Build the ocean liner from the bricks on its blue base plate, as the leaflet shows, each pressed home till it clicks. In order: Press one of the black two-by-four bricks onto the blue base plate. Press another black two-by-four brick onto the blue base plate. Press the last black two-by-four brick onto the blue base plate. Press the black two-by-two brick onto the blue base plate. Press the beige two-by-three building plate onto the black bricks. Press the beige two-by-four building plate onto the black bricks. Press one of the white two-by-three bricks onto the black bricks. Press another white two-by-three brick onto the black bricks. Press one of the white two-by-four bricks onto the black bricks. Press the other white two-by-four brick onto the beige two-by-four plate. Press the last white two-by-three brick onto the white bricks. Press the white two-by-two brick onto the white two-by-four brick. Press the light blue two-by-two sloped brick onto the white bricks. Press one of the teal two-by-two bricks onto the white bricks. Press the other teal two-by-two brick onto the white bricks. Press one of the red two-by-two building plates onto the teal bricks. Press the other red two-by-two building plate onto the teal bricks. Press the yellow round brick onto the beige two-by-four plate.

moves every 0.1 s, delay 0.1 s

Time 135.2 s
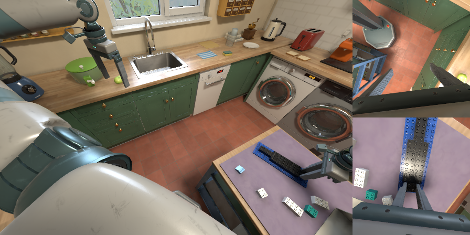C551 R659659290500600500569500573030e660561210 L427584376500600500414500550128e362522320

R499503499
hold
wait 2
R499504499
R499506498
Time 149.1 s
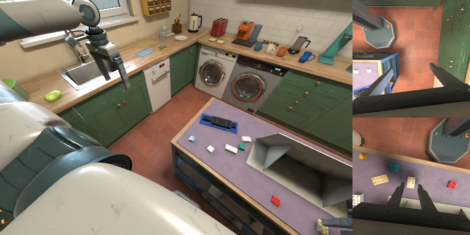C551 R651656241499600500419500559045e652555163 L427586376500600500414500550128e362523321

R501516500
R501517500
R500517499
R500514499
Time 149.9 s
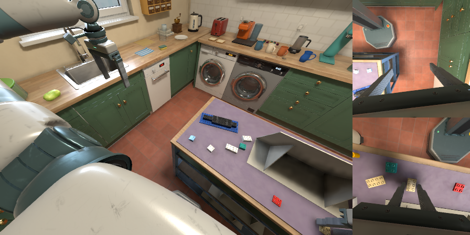C551 R652663241500600500419500559041e653556166 L427584376500600500414500550128e362522321

hold
R500501499
R500503499
R500504499
R500504499
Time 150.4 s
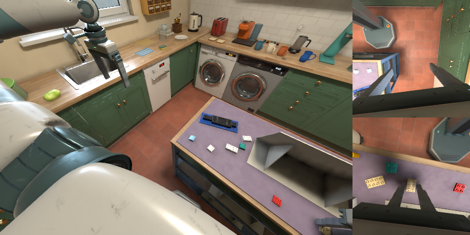C551 R652663241500600500419500559041e653556166 L427584376500600500414500550128e363522321

hold
hold
hold
R500499500500500500460
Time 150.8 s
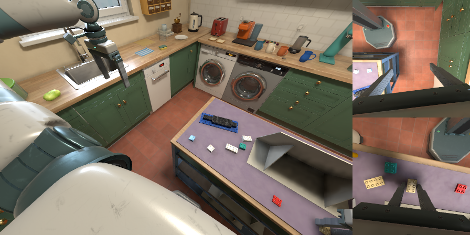C551 R652664241500600500419500559041e653556166 L427584376500600500414500550128e362522321

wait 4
R499499499
hold
hold
R500488499
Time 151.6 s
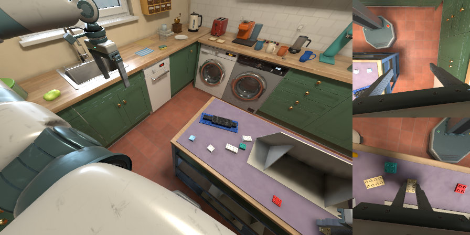C551 R652664241500600500419500559031e654556167 L427584376500600500414500550128e362522321

R498477500500501500500
R488470506500504500500
R474472513500508500500
R460479522500512500500
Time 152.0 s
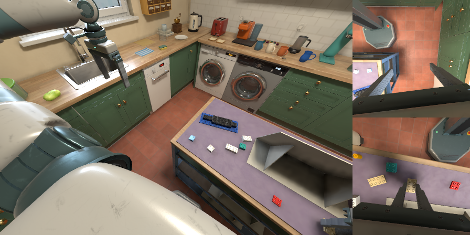C551 R650657242500600500421500561031e653555165 L427584376500600500414500550128e362522321

R451486528500514500500
R446491531500516501500
R444493530500517501500e515500550
R445493530500517501500
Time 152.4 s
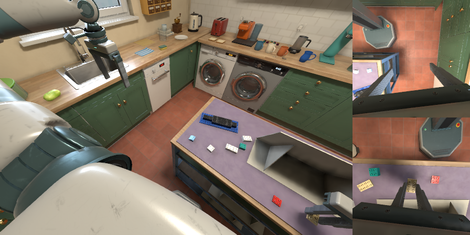C551 R634653252501600500432501573031e656556173 L427584376500600500414500550128e363522321

R447494530500517501500
R448495532500517501500
R448497535500517501500
R448498537501517500500
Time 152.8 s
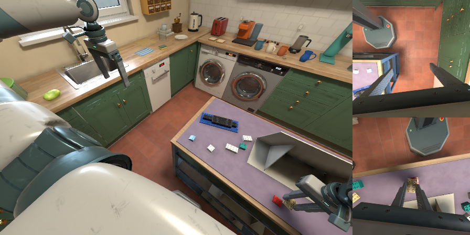C551 R616650263500600499448501585031e660556193 L427584376500600500414500550128e363522321

R449497539501517500500
R450497539501517500500
R451496539500517501500
R451497539500517501500e484510573
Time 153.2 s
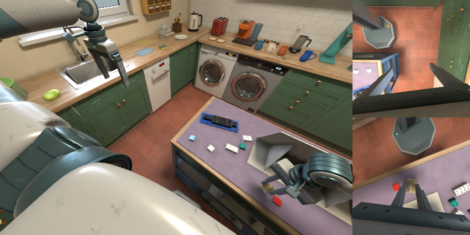C551 R599650276501600500466501594031e660560218 L427584376500600500414500550128e363522320

R451497539501517501500
R454498540501516500500
R457498542501516500500
R463496547501516500500e472505559
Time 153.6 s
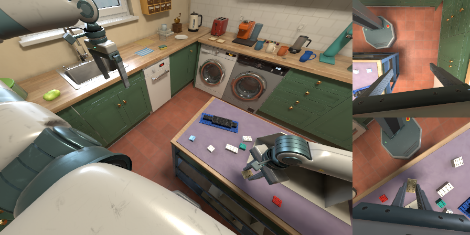C551 R582650289500600499485501599031e654564243 L427584376500600500414500550128e363522320

R467494552501516501500
R470494554501516501500
R471494554501515501500
R479495553501514500500
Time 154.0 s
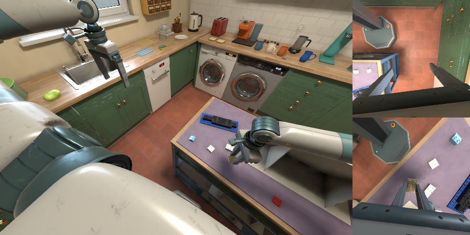C551 R571648307500600499504501600031e644566262 L427585375500600500414500550128e363522320

R490496552501513500500
R508497551501511500500
R524497550501509500500
R534497549501508500500e495494507
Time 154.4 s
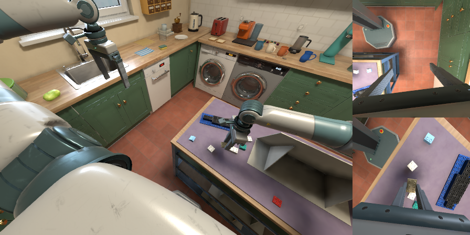C551 R569647325500600499519501598031e635567273 L427585375500600500414500550128e363522320

R537498549501507500500
R538498550501507500500
R538499550501507499500
R537499551501507499500
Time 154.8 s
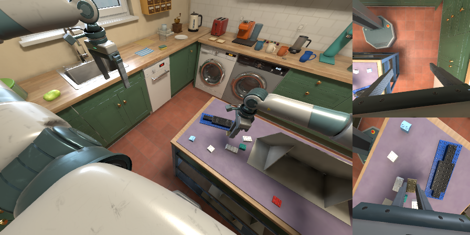C551 R580647343499600499528501596031e633565276 L427585375500600500414500550128e362522320

R536501551501506499500
R533507550
R528513545
R518520531
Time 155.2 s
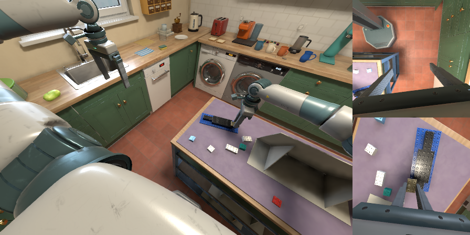C551 R592648360499600498534502594031e627566282 L427585375500600500414500550128e363522320

R509522515502500499500
R503518503
hold
hold
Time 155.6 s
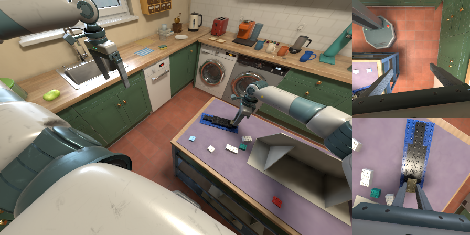C551 R595655366500600500534500594031e621570286 L427585375500600500414500550128e363522319

hold
hold
R500500499
R499501500
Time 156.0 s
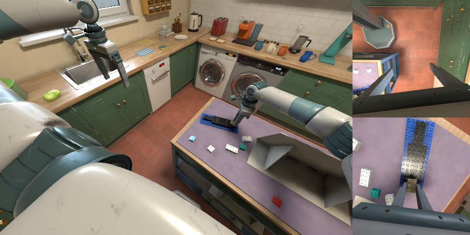C551 R596656366500600500534500594031e621570286 L427585375500600500414500550128e363522320

R499502499
R499503499
R500503499
R500502499
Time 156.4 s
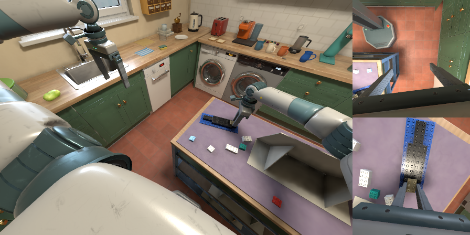C551 R595657366500600500534500594031e621571287 L427585375500600500414500550128e363522320

hold
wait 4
R501499498
hold
hold
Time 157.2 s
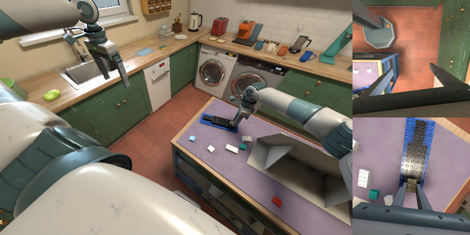C551 R595657366500600500534500594031e621571287 L427585375500600500414500550128e363522320

R501499498
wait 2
R500500499
R499500500
R499501500
R499501500
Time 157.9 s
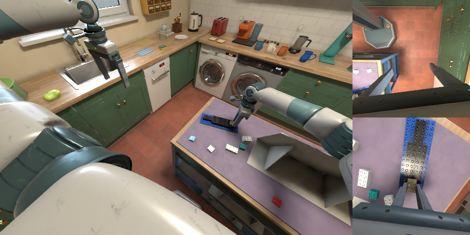C551 R595657367500600500534500594031e621571287 L427585375500600500414500550128e363522320

R500501499
R500501499
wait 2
R501503499
R501506499
R501509498
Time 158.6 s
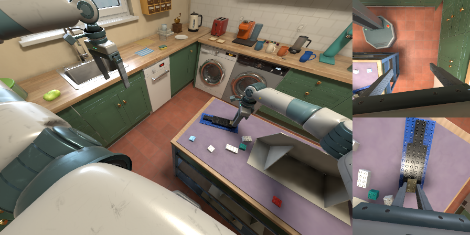C551 R595658367500600500534500594031e620572287 L427585375500600500414500550128e363522320

R501511498
R501514498
R501515498
hold
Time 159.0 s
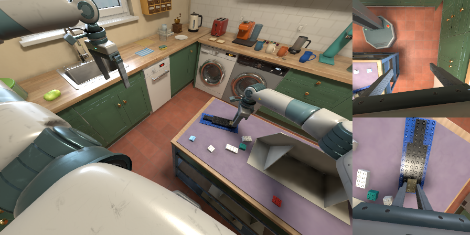C551 R596659367500600500534500594031e620573288 L427585376500600500414500550128e363522321

hold
hold
R501510499
R501505499
